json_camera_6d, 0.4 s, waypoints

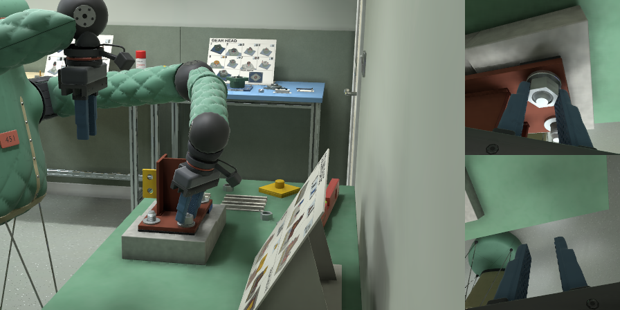R -266 -44 1249, -2 97 25, -15 24 -96, 28. L -103 134 1534, -26 87 41, -59 19 -78, 29. Camera 602, 2 -97 -24
{"right": {"position": [-0.266, -0.044, 1.249], "rotation": [0.988, 0.053, -0.144, -0.153, 0.240, -0.959], "gripper": 0.028}, "left": {"position": [-0.103, 0.134, 1.534], "rotation": [0.761, 0.449, -0.469, -0.594, 0.191, -0.782], "gripper": 0.029}}

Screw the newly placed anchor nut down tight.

{"right": {"position": [-0.267, -0.044, 1.248], "rotation": [0.989, 0.052, -0.135, -0.144, 0.240, -0.960], "gripper": 0.028}, "left": {"position": [-0.103, 0.134, 1.534], "rotation": [0.754, 0.450, -0.478, -0.604, 0.190, -0.774], "gripper": 0.044}}
